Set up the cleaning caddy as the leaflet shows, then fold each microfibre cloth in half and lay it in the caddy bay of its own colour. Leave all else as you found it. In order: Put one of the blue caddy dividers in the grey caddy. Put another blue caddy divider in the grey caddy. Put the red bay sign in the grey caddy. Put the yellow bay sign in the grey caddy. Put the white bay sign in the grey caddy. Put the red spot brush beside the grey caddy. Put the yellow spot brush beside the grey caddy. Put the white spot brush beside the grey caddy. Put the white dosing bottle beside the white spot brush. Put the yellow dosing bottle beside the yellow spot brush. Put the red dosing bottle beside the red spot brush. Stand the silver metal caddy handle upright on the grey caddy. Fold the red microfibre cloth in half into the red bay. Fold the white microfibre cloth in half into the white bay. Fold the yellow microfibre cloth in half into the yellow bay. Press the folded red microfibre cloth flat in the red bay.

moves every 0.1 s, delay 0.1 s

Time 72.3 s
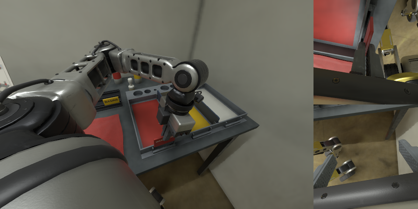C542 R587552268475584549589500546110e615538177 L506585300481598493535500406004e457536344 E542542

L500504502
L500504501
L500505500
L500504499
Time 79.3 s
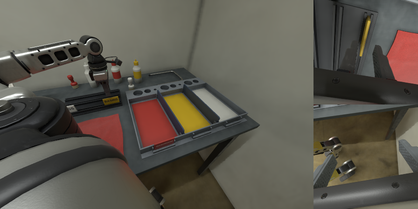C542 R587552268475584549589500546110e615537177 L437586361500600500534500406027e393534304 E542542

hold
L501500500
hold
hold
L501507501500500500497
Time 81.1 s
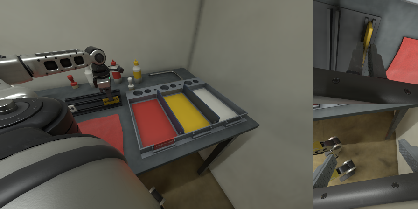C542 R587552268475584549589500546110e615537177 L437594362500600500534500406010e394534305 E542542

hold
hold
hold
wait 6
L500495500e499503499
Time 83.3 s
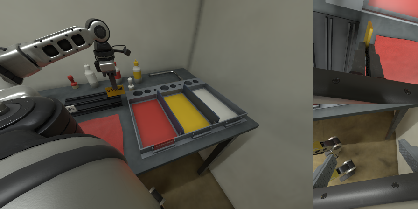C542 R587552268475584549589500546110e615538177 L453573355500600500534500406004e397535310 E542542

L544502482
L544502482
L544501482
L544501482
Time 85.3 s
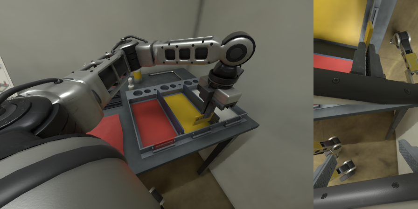C542 R587552268475584549589500546110e615537177 L542576317500600500535500406004e476533343 E542542

L508518498e505505499
L503510500
hold
hold
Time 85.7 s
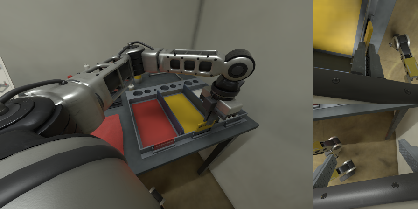C542 R587552268475584549589500546110e615537177 L547585316500600500535500406004e480537342 E542542

hold
L500500500
L500502500
L500504500
L500505499
L500505499
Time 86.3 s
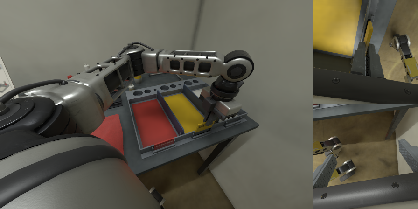C542 R587552267475584549589500546110e615537177 L547586316500600500535500406004e479537342 E542542

L500505500
L500505501
L500505501
L499504501
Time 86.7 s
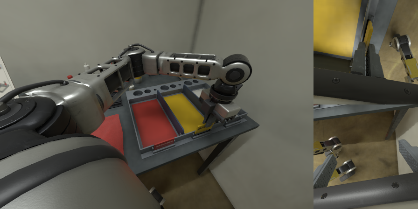C542 R587552267475584549589500546110e615537177 L547588316500600500534500406004e479538342 E542542

L499504500
L499505500
L500505500
L501505500
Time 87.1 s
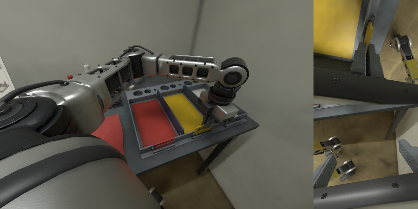C542 R587552268475584549589500546110e615537177 L546590316500600500535500406004e479539342 E542542

L501505499
L500505500
L500504500
L500500500
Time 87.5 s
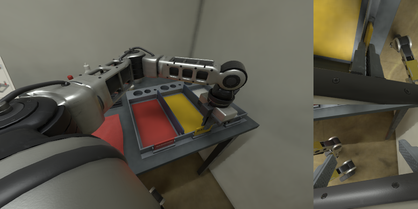C542 R587552268475584549589500546110e615537177 L547592316500600500535500406004e479540342 E542542

hold
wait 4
L500500501
L499500502
L499499502
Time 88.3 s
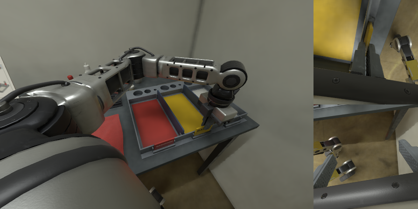C542 R587552268475584549589500546110e615537177 L546592316500600500535500406004e479540342 E542542

L499499501
L500500501
L500502501
L499504501
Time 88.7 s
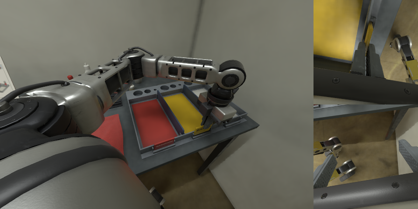C542 R587552268475584549589500546110e615537177 L546592316500600500535500406004e479540342 E542542

L499505501
L499504501
L499504502
L499505502
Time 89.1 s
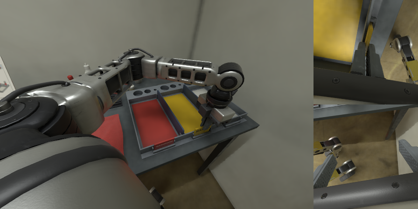C542 R587552268475584549589500546110e615537177 L546593316500600500535499406004e478541342 E542542

L499505502
L499505502
L500505501
L500505501
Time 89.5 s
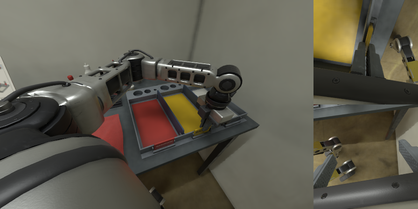C542 R587552268475584549589500546110e615537177 L546595316501600499535499406004e478542342 E542542

L500500501500500500500
L499500501
hold
hold
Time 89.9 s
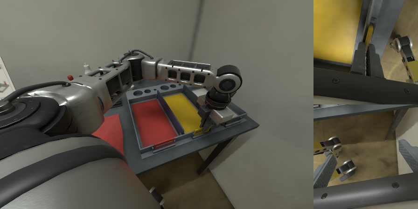C542 R587552268475584549589500546110e615537177 L546595316501600499535499406004e478542342 E542542

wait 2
L499500502501500500520
hold
L500501500
hold
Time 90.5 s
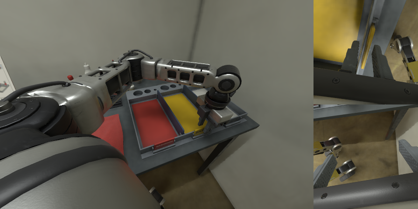C542 R587552268475584549589500546110e615537177 L546595317501600500535500406024e478542342 E542542

L501500499
L500498500
L500497500
hold
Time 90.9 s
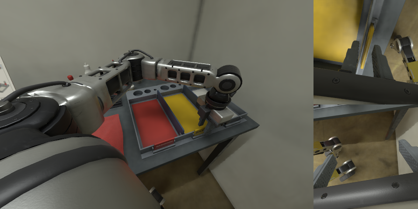C542 R587552268475584549589500546110e615537177 L546595317501600500535500406024e478542342 E542542

hold
L500498500
L500490500
L500481500
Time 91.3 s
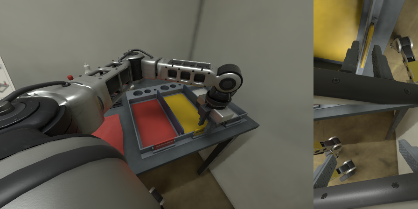C542 R587552268475584549589500546110e615537177 L546594317501600500535500406024e478542342 E542542

L498471500
L493466500
L479474503
L466486506
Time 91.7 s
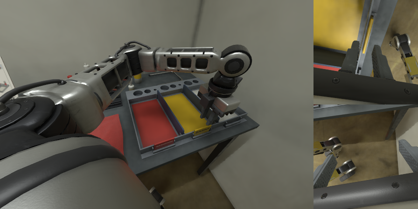C542 R587552268475584549589500546110e615537177 L545583317501600500535500406024e477537342 E542542

L459495508
L456499509500500499500
L455501508
L454502507e450498497
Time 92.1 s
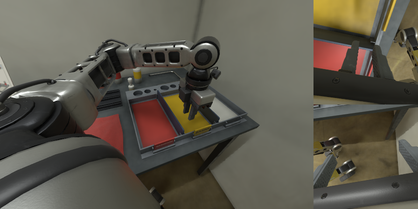C542 R587552268475584549589500546110e615537177 L526579320502600500535499406024e461536344 E542542

L454502507501500500500
L453501507
L452500506500500500500
L453499506500500500504
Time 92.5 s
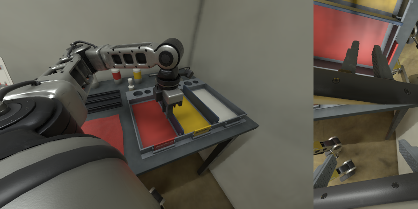C542 R587553267475584549589500546110e615538177 L506580323503600501535500406024e438536341 E542542

L454499506500500500500
L455499507500500499497
L455499508
L455499508
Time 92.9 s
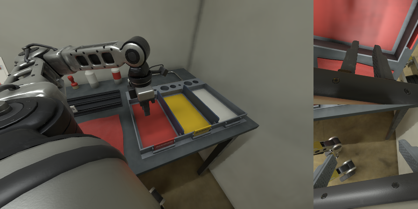C542 R587553267475584549589500546110e615538177 L486580325505600501535500406025e415536329 E542542

L455500508e459501456
L454500507501500500500e463503452
L454500507e468503450
L454501507500500499504e473501449
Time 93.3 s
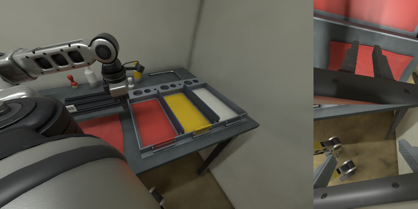C542 R587552268475584549589500546110e615537177 L466578328505600502534500406025e397535310 E542542

L454502508
L455501509501499500497
L454501508501500500500
L454501508e492504462
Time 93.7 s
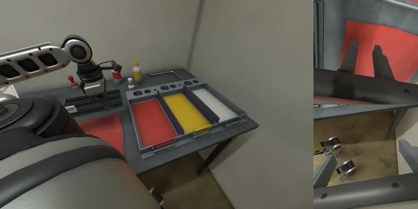C542 R587552268475584549589500546110e615537177 L446580332507600503535500406026e387536288 E542542

L454501509500500500500e494505469
L455500509500500500500e497504475
L456499508501500499500e499503477
L456499507e499502480
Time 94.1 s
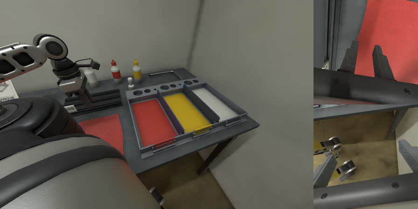C542 R587552267475584549589500546110e615537177 L429579335508600502535500406026e385537274 E542542

L455499506e500501485
L454499506500500500504e500501489
L454499508e500500493
L455501509500500500497e500500499
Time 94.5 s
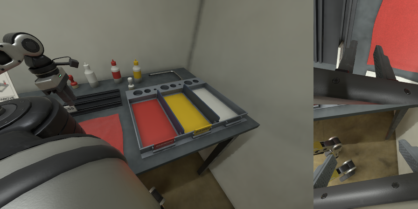C542 R587552267475584549589500546110e615537177 L410579337509600503535500406030e385537267 E542542

L458508510
L463515511501500500500
L474515509
L486512506
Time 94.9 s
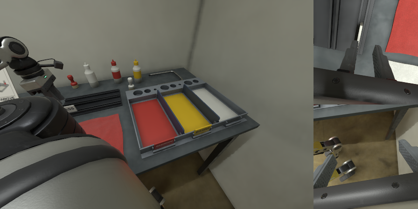C542 R587552268475584549589500546110e615537177 L390583342510599504535500406027e385538268 E542542

L495507504
hold
L500500500
hold
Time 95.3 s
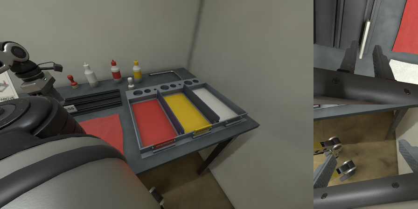C542 R587552267475584549589500546110e615537177 L388585343510599504534500406027e385538269 E542542

L500501500500500500497
L499508502
L499516503
L499518502
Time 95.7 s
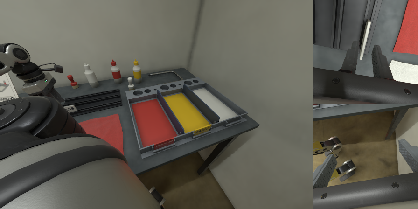C542 R587552268475584549589500546110e615537177 L388587343510599504535500406024e385539269 E542542

L499516501500500500495
L500512500
L500509500500499500491
L500505499
